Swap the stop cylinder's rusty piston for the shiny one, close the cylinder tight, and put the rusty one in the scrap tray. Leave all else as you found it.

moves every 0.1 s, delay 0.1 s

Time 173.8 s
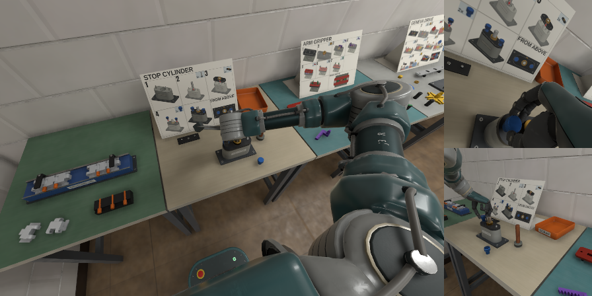C555 R501636355499600500513501599018t514529624i525562625m506561624r490543556l478542551e577562321 E480555

R499500498500557499500e457518515
R499500498499558499500t505517495i498492497m500496498e458515512
R499500498499558499500e460502512
R498501498499557499500e463486512
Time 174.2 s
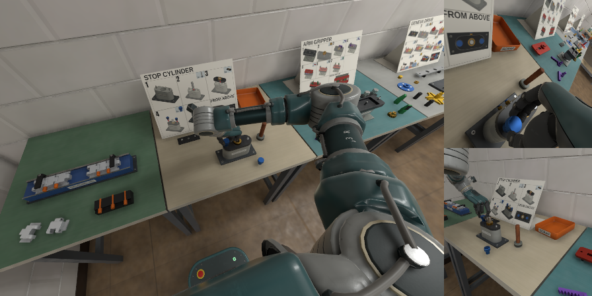C555 R501636355499600501580500560018t514529624i524562625m506561624r490543556l478542551e560569327 E480555

R499500499499545499500e470481510
R499499499499525499500
hold
hold
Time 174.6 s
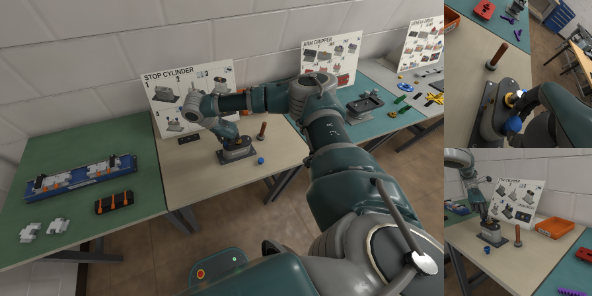C555 R501636355500600500600500504018t514529624i524562625m506562624r490543556l478542551e549564331 E480555

hold
R499499499500497501500t502508498i499495498m500497499e499495501
R499497499500493501500t499500500i500499500m500499500e501490501
R499495499499487500500t500499500i500501500m500501500e500483502
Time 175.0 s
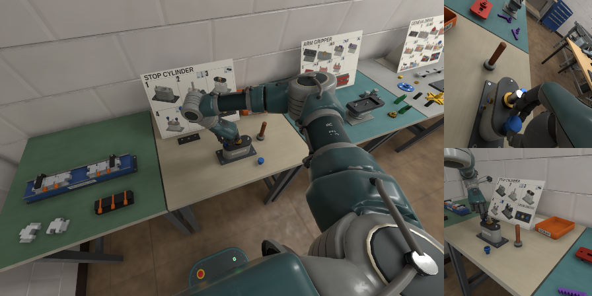C555 R501636355500600500600500503018t514529624i524562625m506562624r490543556l478542551e549563331 E480555

R498493499499480500500t500499500i500502500m500502500
R498494499500466500500t500499500i500502500m500503500
R499497498500452500500t500497500i500503500m500503500
R500499498500444500500t500496500i500506500m500506500r500498504l501498502
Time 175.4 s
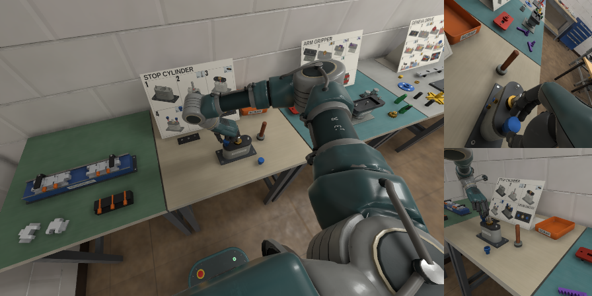C555 R501634355500600500595500532022t514527624i524565625m506565625r490543556l478542551e551557331 E480555

R500499498500442500500t501496500r500499503l500499502
R500499499500442500500r500498507l500499504
R499500499500443500500i499502500r500500504l500499503e544488482
R499500499500443501500r500500504l501498504
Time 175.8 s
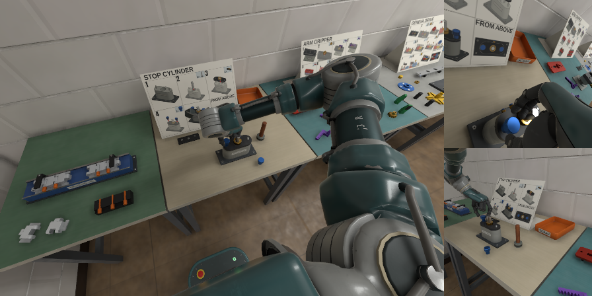C555 R501634355500600500543500590032t515523624i524570625m506570625r490542559l478541553e565553327 E480555

R499500499500443501500r500500502l501498503
R500500499500443501500r500500502l501499504e540489475
R500499499500446500500r500500502l500500502
R499499499500457501500r500500502l500500502
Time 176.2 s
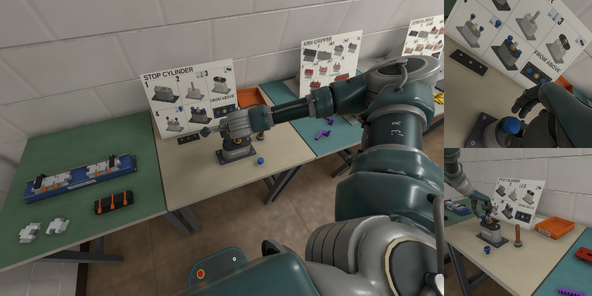C555 R500634355501600500475500597033t515523624i523571625m506571625r490541564l479539557e582549318 E480555

R499499500499470501500r500499501e505485495
R499499500499477501500r500499501
R499499499500479501500
R500500499500479501500
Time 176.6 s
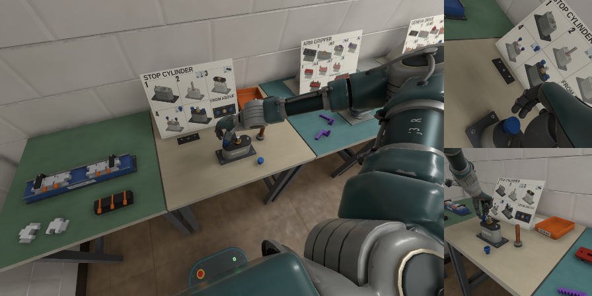C555 R500634355501600500425501566033t515523624i523571625m506571625r490541566l478539560e585542316 E480555

R500499499500480500500e485478506
R499498501500482500500e494493503
R499500499500484500500
R499500497500484500500
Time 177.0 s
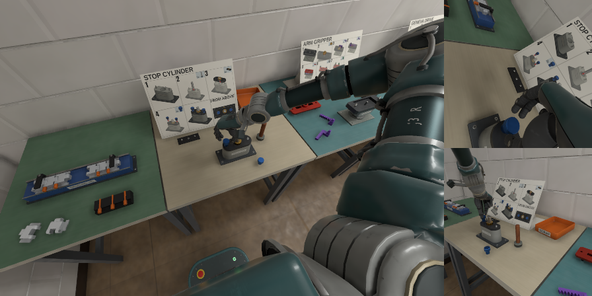C555 R500634355500600500410500544033t515523624i523571625m506571625r490540566l478539560e581536317 E480555

R500500496500483500500
R499499497500483500500e511530496
R499500498500483500500
R500500499500477500500
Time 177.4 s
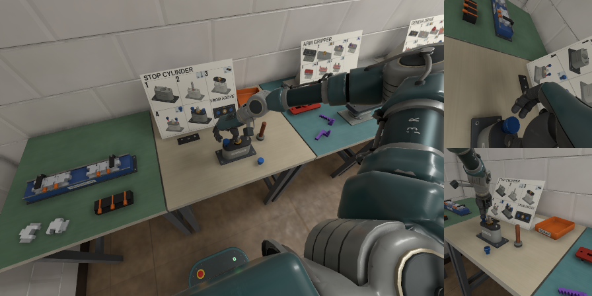C555 R500634355500600500402500522033t515523624i523571625m506571625r490540566l478539560e585545316 E480555

R499499499500465500500
R499499498500454500500
R498499498500447501500e475532515
R499500498500444501500
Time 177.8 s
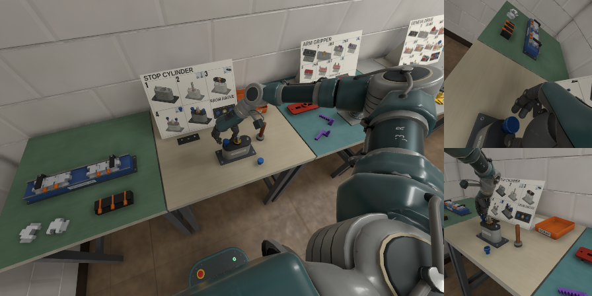C555 R500634355501600500401501486033t515523624i523571625m506571625r490540566l478539560e582554319 E480555

R500500498499442500500e455517522
R499499499500442500500
R498500498500442500500e450501519
R499500498501442499500e450494517
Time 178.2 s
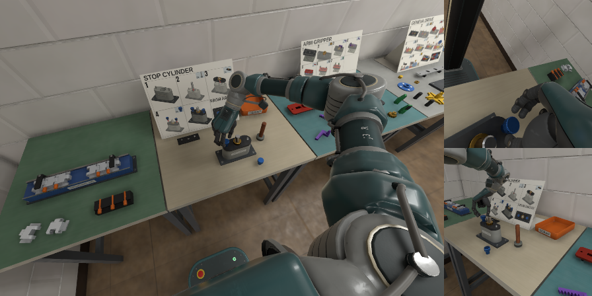C555 R500634355499600500448499415033t515523624i523571625m506571625r490540566l478539560e566561326 E480555

R500498499501442499500
R500499500501442499500e460492509
R500500499501442499500
R500500500501445499500e475490504
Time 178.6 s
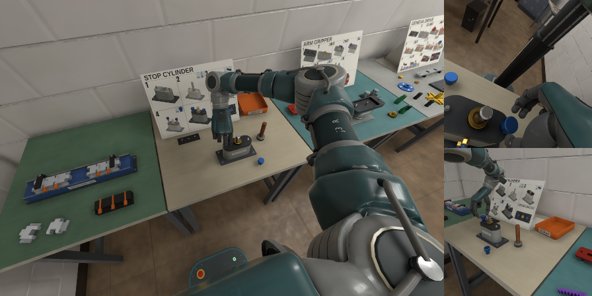C555 R500634354498600499525500403033t515523624i523571625m506571625r490540566l478539560e550559331 E480555

R501503500501457499500
R501506500501472499500
R501504500501487499500
hold
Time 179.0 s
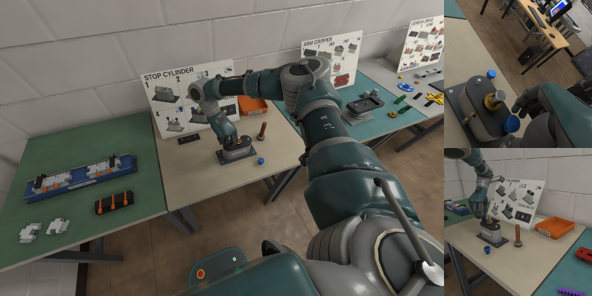C555 R501636355499600499576500435033t515523624i523571625m506571625r490540566l478539560e543557332 E480555

hold
R499500499501500500500
hold
hold
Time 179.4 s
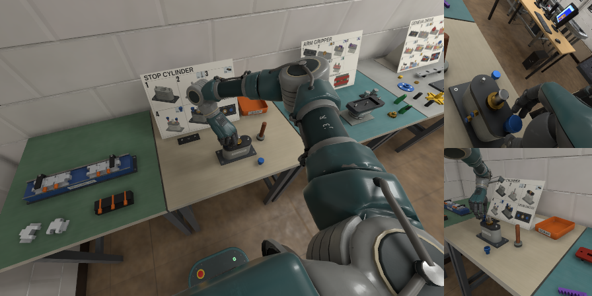C555 R501636355500600500578500438033t515523624i523571625m506571625r490540566l478539560e543557332 E480555

R500499498t500504500i500495500m500496500
hold
Ri500495500m500496500
Rt500503500i500495500m500496500
Rt500503500i500495500m500496500
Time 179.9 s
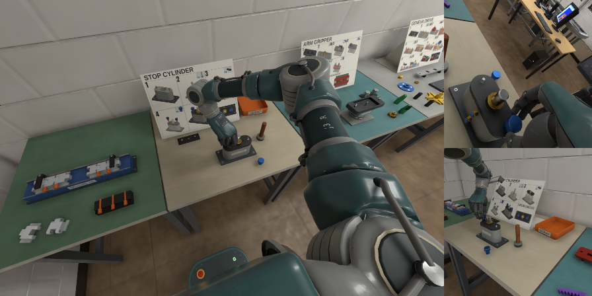C555 R501636355500600500578500438026t515526624i523567625m506567625r490540566l478539560e543557332 E480555

Ri500495500m500496500
Rt500499500i500500499m500496500
Rt500502500i500497499m500499500
Rt501509498i499494499m500497499r500500498l501501498
Rt501513497i499493499m500496498r500500497
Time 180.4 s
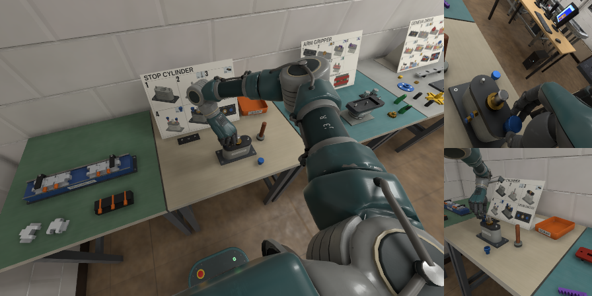C555 R501636355500600500578500438021t515527624i524564625m506563625r490540566l478539560e543557332 E480555

R499500499500514500500l501501497
R499500499500535500500t501512497i499492498m500494498r500500497e506508499
R500500499500551500500r500500497l500500498
R500500499500556500500l500500498e522509496
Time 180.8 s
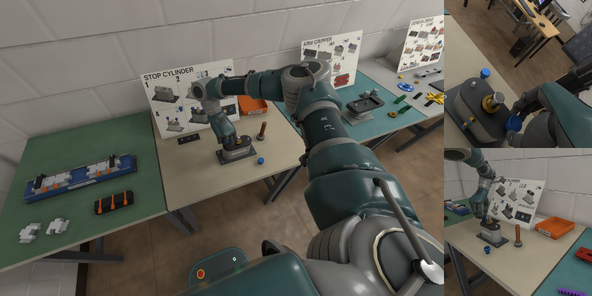C555 R501636355500600500556500417019t515529624i524563626m506563625r490540562l479540556e544558332 E480555

R500500498500557500500t502513496i498491497m500493497r500500497l500500498
R500500499500557500500t503515496i498490497m500492497l500501498e535504492
R500500499500557500500t503516496r500501497l500501498
R500500499501557499500t503517495r500501497l500501498
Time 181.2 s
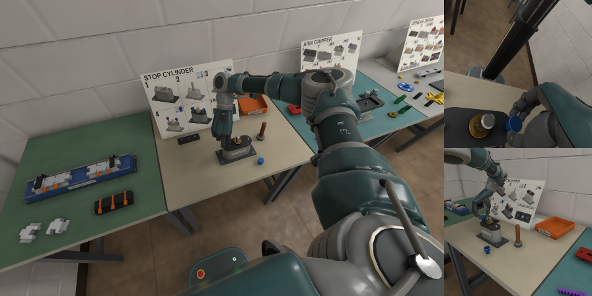C555 R501636355500600500489500401018t514529624i524562626m506562625r490540560l479540554e555561329 E480555

R500500499501557500500t503516495l500501498e546497483
R500500499501557500500
R500500499501557500500r500501499l500501499
R500500499501557500500e539491477
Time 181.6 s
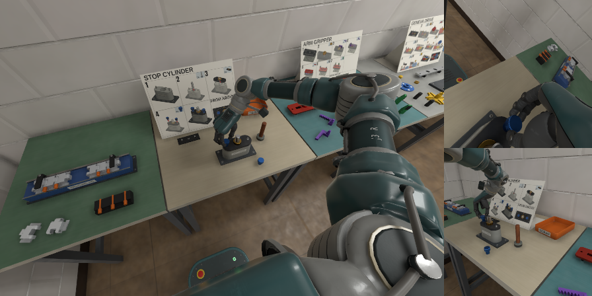C555 R500636355501600500421500438018t515529624i524563626m506563625r490541557l478541552e574559323 E480555

R500500499501550500500
R500500499501540500500r499501499e517483489
R500501499501532500500
R500500499501529500500t503513496i498491497m500494497
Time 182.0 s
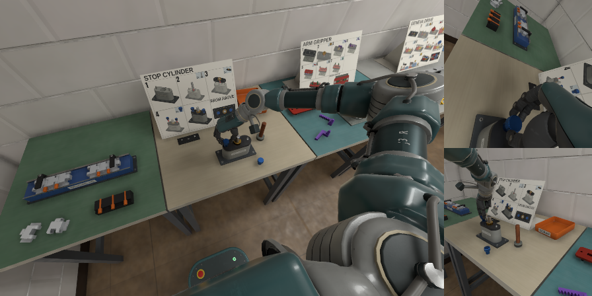C555 R500636355500600499400500509018t515529624i524563626m506562625r490542556l478542551e585555316 E480555

R499500499501527500500t502511497i498492497m500495498e499476500
R499500499501524499500t502512497
R499500498500522499500t501512497
R499500498500522500500
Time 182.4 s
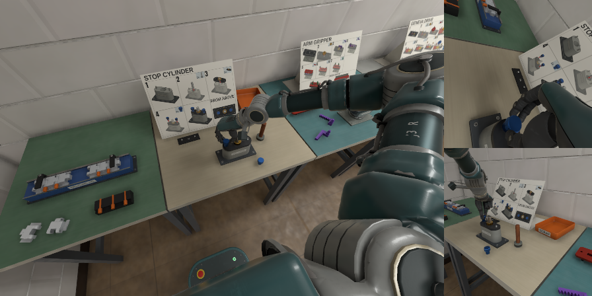C555 R500636356500600500408500540019t516529624i524563625m507562625r490543556l478542551e586546316 E480555

R500500498500523500500i499493498
R500500499500527500500t502514496i499492498
R500501499500535499500t502513497e501518501
R499500499501542500500t503515496i498491498m499494498
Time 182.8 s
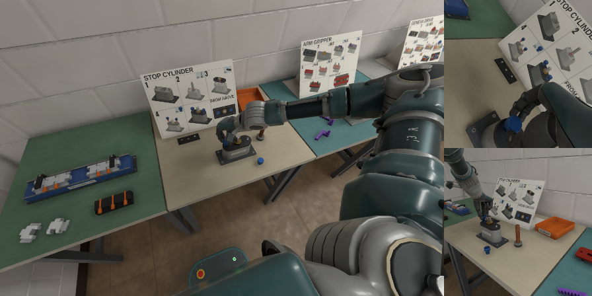C555 R500636355500600499430501571018t515529624i525562625m507562625r490543556l478542551e588550314 E480555

R499500499501549500500t503517495i498490497m499493497e482514513
R499500499501554500500
R499500499500557499500e461512524
R499500499500558499500
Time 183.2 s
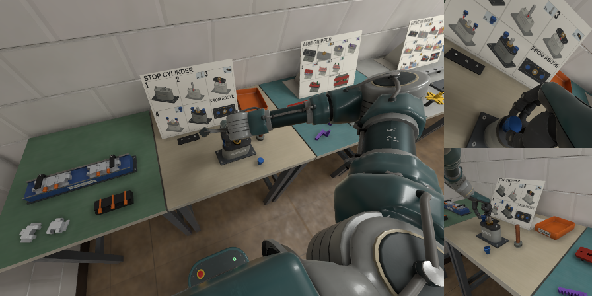C555 R500636355499600500491500600018t515529624i525562626m506561624r490543556l478542551e581556319 E480555

R499500499500558499500e453513522
R499500499500558499500
R499500499500557499500e457514514
R499500499499557499500
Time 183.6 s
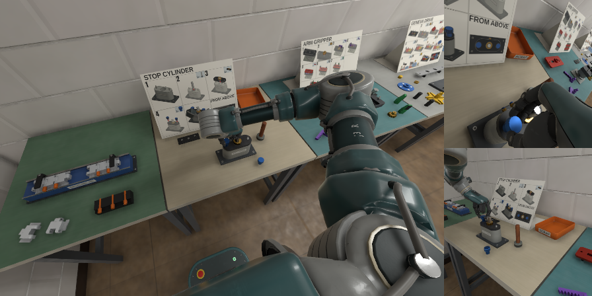C555 R501636355499600500566500576018t514529624i525561625m506561624r490543556l478542551e564561327 E480555

R499500499499557499500e467512507
R499501498499555499500e469499507
R498500498500538499500e478489506
R498500499500517500500t506517495
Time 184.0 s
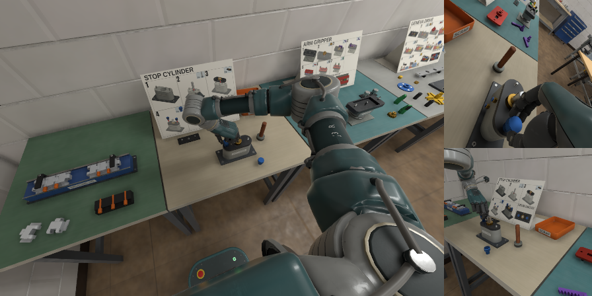C555 R501636355500600500598500518018t514529624i525561625m506562624r490543556l478542551e551565330 E480555

hold
R499500499
R499500499499500500500
R499499499499499500500t503510498i498495499m500497499
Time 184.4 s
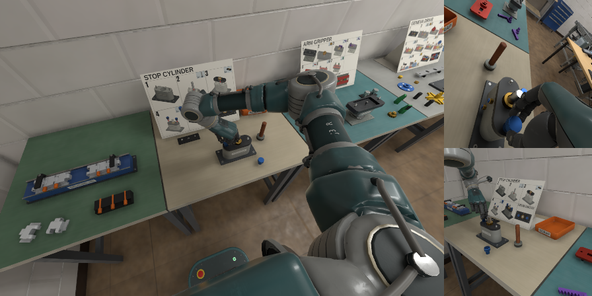C555 R501636355500600501600500503018t515529624i525562625m506562624r490543556l478542551e548563331 E480555

R499498499499496500500t500501500i500499500m500499500
R498496499499491500500t500499500i500501500m500501500
R498494499500485500500t500499500i500501500m500502500
R498493499500475501500t500498500i500502500m500502500
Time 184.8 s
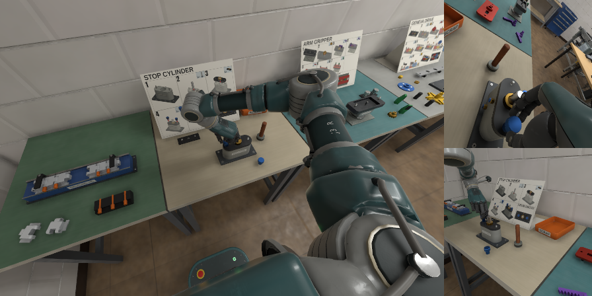C555 R501635355501600500599500511021t514528624i525563626m505563625r490543556l478542551e549562331 E480555

R499496498500460501500t500497500i500502500m500502500
R499498498500448500500t500495500i500508500m500506500r500498502l500499501e527484495
R500499498500443500500m501507500r500498506l501498505
R500499499500442500500i499505499m501505500r500500505l500499503e537481489
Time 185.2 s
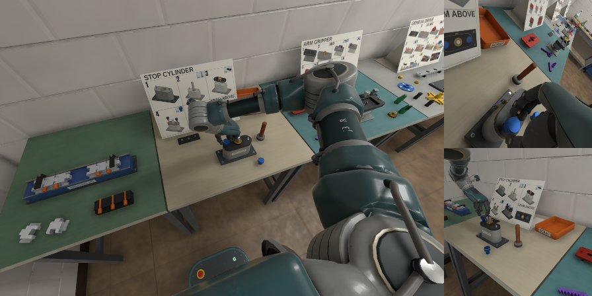C555 R501634355500600500577500564029t514524624i525568626m505568625r490541557l478542552e556558330 E480555

R500500499500442500500r500500503l501498505
R499499499500443500500t501500500r500500502l500500503
R500499499500443501500r500500502l500500502e546490476
R500500499500443501500r500500502l500500502
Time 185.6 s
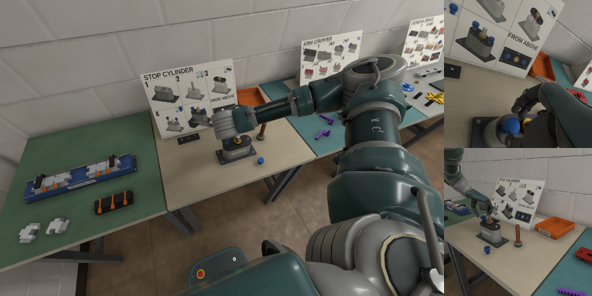C555 R500634355501600500507500600034t515522624i524571625m506571625r490541562l478540557e571552324 E480555

R500500499500444501500r500500502e535487477
R500500499500449501500r500500502
R499499500500461501500r500500502l501500501
R499499500500471501500
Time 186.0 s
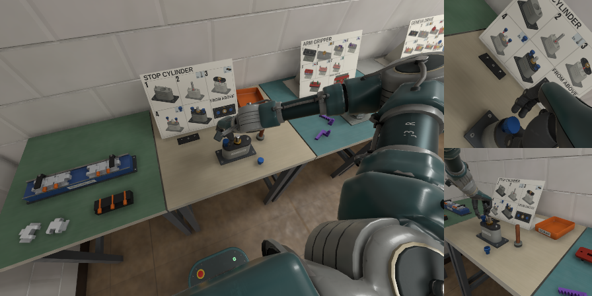C555 R500634355501600500437501578034t515523624i524571625m506571625r490541564l478540559e584547316 E480555

R499499499499476501500r500499501
R499499499499477501500r500499501
R499499499500478500500l500499500e483473507
R500499500501481500500e488485505
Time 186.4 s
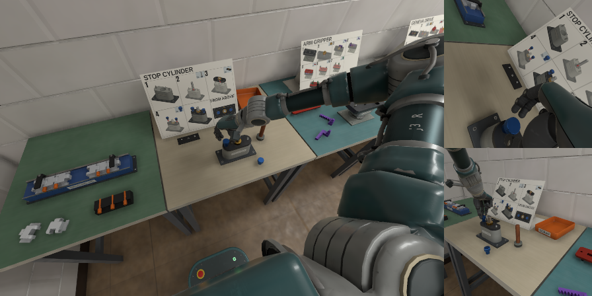C555 R500634355500600499415500552034t515523624i524571625m506571625r490540566l479540559e583540316 E480555

R500500500500483500500
R499500498500484500500
R499500497500483500500e515532495
R499499497500483500500
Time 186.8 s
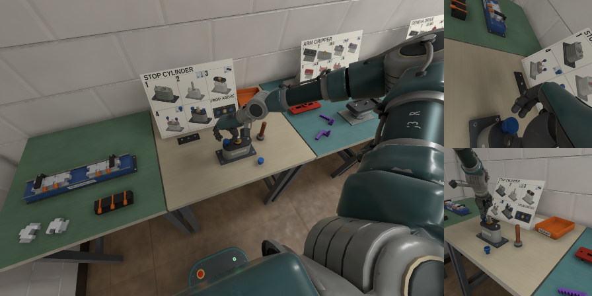C555 R500634355500600500405500531034t515523624i524571625m506571625r490540566l478539559e582538317 E480555

R500499498499483500500e508528497
R499499498500478500500e504528499
R500500498500466500500
R500500498500454501500
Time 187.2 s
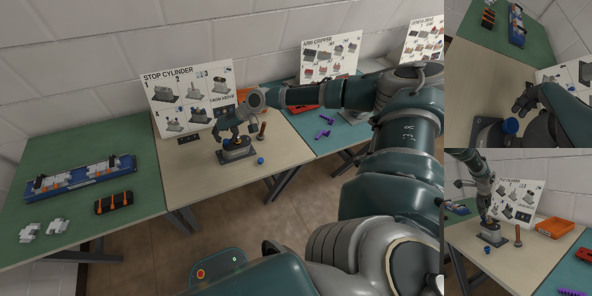C555 R500634355501600500400501508034t515523624i524571625m506571625r490540566l478539559e585550316 E480555

R498499499500446501500
R498500499500443501500
R498499499500442500500
R499499498500442500500e449506523
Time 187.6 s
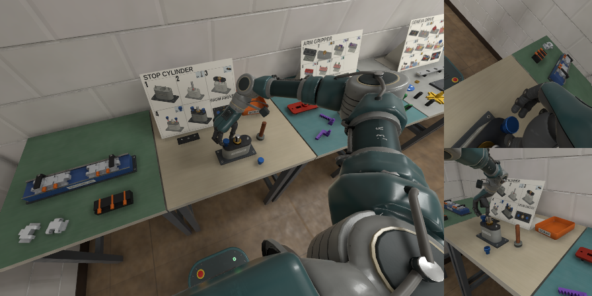C555 R500634355499600500425499434034t515523624i524571625m506571625r490540566l478539559e575558322 E480555

R499499498500442499500
R499500498500442499500e451497515
R500500498501442499500e454494513
R500499500501442499500
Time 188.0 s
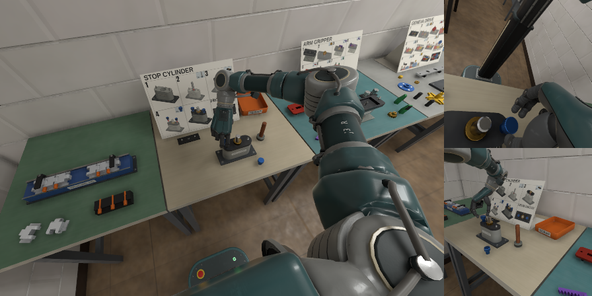C555 R500634354499600499495499400034t515523624i524571625m506571625r490540566l478539559e557560329 E480555

R500499500501442499500e467493506
R500501499501445499500
R501504500502458499500e483494503
R501506500501472499500e490497501
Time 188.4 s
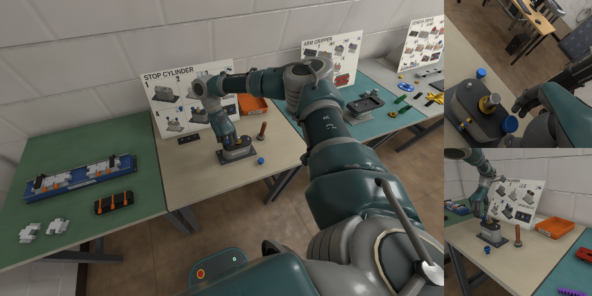C555 R501634354499600499566500425034t515523624i524571625m506571625r490540566l478539559e545557332 E480555

R501505500501487499500e493499501
hold
hold
hold
